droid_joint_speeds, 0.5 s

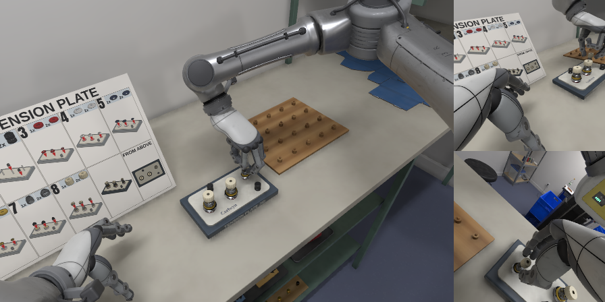R joints 88 51 -86 95 127 -99 -125, 558 -205 79, 0 1 -100, -100 -8 0, 28, tips 15 28 134, 26 73 136, 7 73 135, -11 43 71. L joints 62 75 -72 117 -107 26 -133, 532 128 78, -6 -46 -89, -91 40 -15, 104, tips 9 10 133, 25 -112 135, 6 -113 135, -11 -113 131. Torso joints 683. Base. Camera 189 160 601, 56 -47 -68, -67 -74 -4

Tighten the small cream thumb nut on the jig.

[0.00, 0.00, 0.00, 0.00, 0.00, 0.00, 0.00, 0.84, 0.002, 0.012, 0.000, 0.000, -0.012, 0.000, 0.000, -0.010, 0.000, 0.000, 0.000, 0.000, 0.00, 0.00, 0.00, 0.00, 0.00, 0.00, 0.00, 0.00, 0.000, 0.000, 0.000, 0.000, 0.000, 0.000, 0.000, 0.000, 0.000, 0.000, 0.000, 0.000, 0.000, 0.000, 0.000, 0.000]
